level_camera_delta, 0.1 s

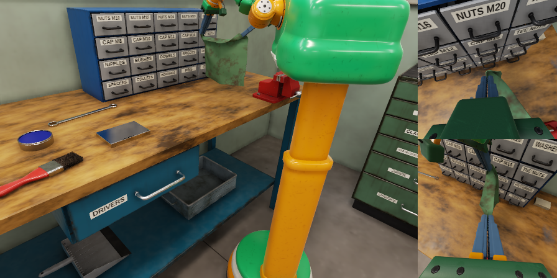R 162 137 1229, -69 67 27, 36 0 93, 2. L -23 140 1289, -31 85 42, 81 1 59, 2. Camera 1293, 2 48 88, 100 -4 0

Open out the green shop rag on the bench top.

R501502503500502500499 L494502506500497501500
